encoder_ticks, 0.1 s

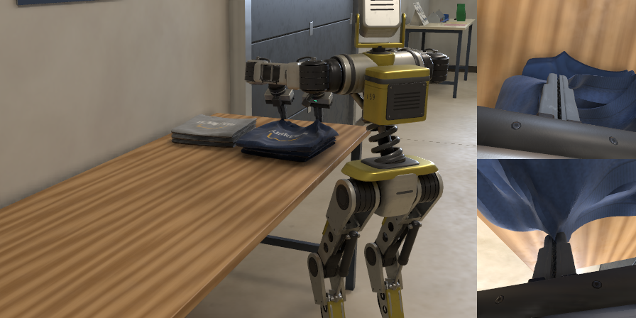R joints 92 9 -106 82 -109 86 -59, 517 -47 900, 32 -27 -91, 70 71 3, 3. L joints 86 18 -98 57 -82 56 -9, 627 61 899, 27 -34 -90, -72 -69 4, 1. Torso joints 403. Base. Camera -1638 1088 1457, 90 -33 -29, -34 -94 -1
3098,2149,842,2986,812,3021,1380,3,3030,2251,934,2697,1119,2683,1947,1,403,0,0,2048

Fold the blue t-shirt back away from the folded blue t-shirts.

3109,2148,845,2999,812,3031,1388,3,3039,2267,938,2720,1121,2687,1956,2,403,0,0,2048
